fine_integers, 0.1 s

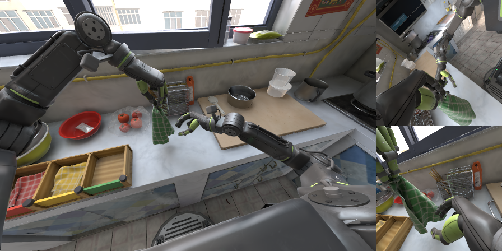R 448 -78 184, 3 82 -58, 100 -3 0, 33, tips 15 23 124, 24 71 126, 6 71 125, -10 40 66, -21 39 59. L 458 -5 331, 0 0 -100, 20 98 0, 0, tips 15 -47 122, 24 -54 126, 4 -53 125, -11 -43 56, -22 -42 51. Base. Head -15 48. Camera 99 -22 600, 64 -17 -74, -26 -97 0
44793,-7848,18412,-16785,-16253,-8724,3270,1523,2338,12433,2384,7096,12582,631,7119,12545,-977,4021,6644,-2094,3934,5918,45760,-451,33110,-3226,-31219,49,0,1498,-4673,12212,2374,-5351,12561,438,-5307,12458,-1052,-4272,5558,-2208,-4168,5069,0,0,0,-2621,8373

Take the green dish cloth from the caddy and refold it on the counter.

44255,-6508,18172,-17069,-15802,-9070,3361,1533,2245,12451,2380,7103,12590,640,7045,12516,-981,4026,6672,-2136,3949,5869,46416,-171,33000,-3225,-31230,32,0,1971,-7266,10770,1952,-3695,11776,504,-3815,11584,-1075,-4298,5523,-2151,-4127,5132,-14,20,1,-2642,8367
